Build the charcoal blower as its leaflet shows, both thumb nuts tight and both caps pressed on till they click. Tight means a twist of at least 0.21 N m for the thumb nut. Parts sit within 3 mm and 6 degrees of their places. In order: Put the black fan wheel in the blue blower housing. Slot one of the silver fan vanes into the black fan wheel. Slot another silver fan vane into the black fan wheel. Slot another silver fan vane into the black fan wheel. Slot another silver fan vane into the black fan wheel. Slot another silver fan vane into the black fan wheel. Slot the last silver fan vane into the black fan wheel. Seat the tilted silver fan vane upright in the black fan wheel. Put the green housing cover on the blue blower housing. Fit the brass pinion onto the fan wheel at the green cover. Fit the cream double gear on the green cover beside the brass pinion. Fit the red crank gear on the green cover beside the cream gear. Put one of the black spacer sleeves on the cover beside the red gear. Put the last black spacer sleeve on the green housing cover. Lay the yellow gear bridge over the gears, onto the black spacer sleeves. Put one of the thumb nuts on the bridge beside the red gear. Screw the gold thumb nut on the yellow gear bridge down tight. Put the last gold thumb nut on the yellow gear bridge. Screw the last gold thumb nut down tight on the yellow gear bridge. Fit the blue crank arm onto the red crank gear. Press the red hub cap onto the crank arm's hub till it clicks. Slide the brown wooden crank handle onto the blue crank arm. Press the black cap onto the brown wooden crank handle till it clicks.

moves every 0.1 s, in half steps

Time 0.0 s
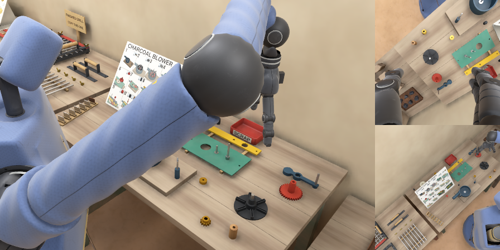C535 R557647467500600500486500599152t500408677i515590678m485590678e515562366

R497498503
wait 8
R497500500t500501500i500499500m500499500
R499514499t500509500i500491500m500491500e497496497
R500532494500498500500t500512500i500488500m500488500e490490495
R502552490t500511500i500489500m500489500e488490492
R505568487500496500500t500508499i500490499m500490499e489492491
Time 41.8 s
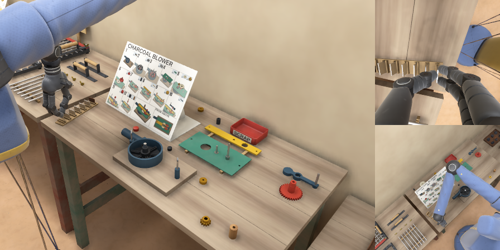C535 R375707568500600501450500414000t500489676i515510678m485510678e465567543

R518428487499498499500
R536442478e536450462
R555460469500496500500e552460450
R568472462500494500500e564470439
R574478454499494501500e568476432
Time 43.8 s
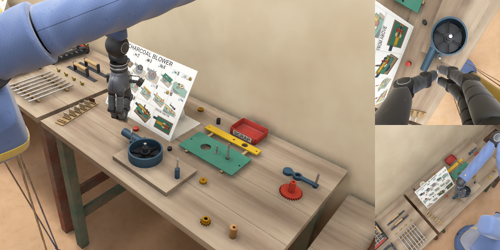C535 R450684525501600500469500405000t500489676i515510678m485510678e516542462

R574504451498492491500e518502419
R574506451499492493500e516502417
R571506454497492494500e521520413
R569510456497494494500e527548413
R557526462497494494500e523558430
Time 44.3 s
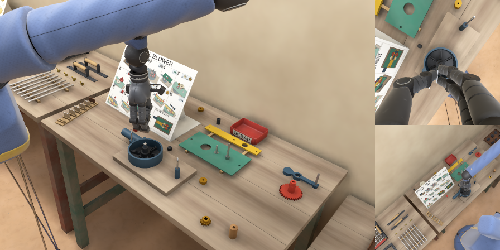C535 R469686513506600499476500403000t500489676i515510678m485510678e522547439

R544538474e516546455
R523552487499498496500
R506556495
R499548499
R497534500
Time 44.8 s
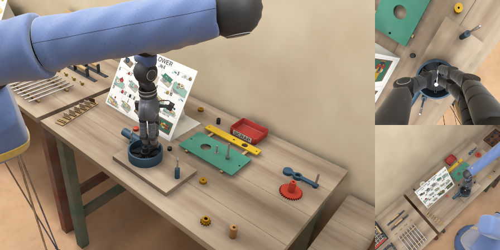C535 R477699508508600498478500402000t500489676i515510678m485510678e525558436

R497516500
hold
hold
hold
hold
hold
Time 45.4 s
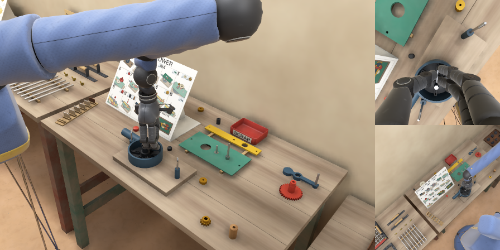C535 R477702508509600498478500402000t500489676i515510678m485510678e525560437

R496496501
hold
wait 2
R499500501
R499504501500498503500e507526480
R499508501498498504500e508538473
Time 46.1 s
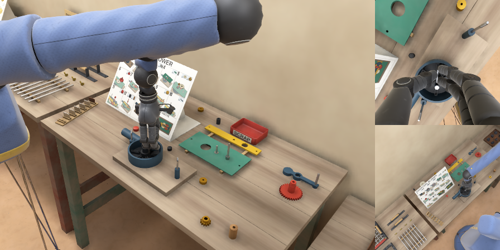C535 R477702509508600498479500402000t500489676i515510678m485510678e526562436

R499508499498498504500e507538475
R499508501500498503500
R499504501500500503500
R497504500
hold
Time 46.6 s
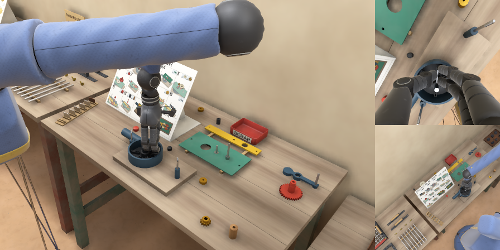C535 R477704509505600497479498402000t500489676i515510678m485510678e526567433

hold
R497500500
R497502500
R497502500
R497504500
